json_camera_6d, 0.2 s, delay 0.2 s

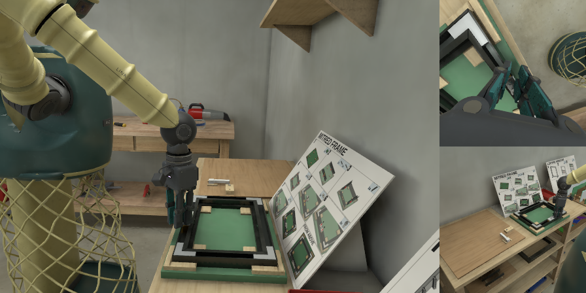R -103 182 735, -2 97 25, -65 -20 73, 18. Camera 1294, 3 -97 -25
{"arm": {"position": [-0.103, 0.182, 0.735], "rotation": [-0.760, 0.145, -0.633, -0.649, -0.201, 0.734], "gripper": 0.018}}

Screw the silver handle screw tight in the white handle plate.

{"arm": {"position": [-0.099, 0.184, 0.733], "rotation": [-0.612, 0.184, -0.769, -0.790, -0.172, 0.588], "gripper": 0.013}}
